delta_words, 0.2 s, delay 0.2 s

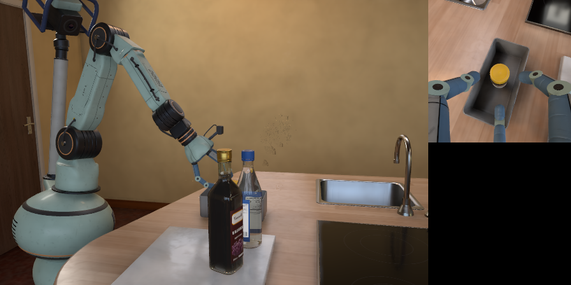R 19 282 1101, 63 77 4, -32 31 -89, 69, tips 0 -43 147, 36 21 147, -37 21 147. Camera 1320, 0 16 99, 100 2 0

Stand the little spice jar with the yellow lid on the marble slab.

R right 24 down 31 away 1 tipleft 1 close 11t500505500i495497500m505497500
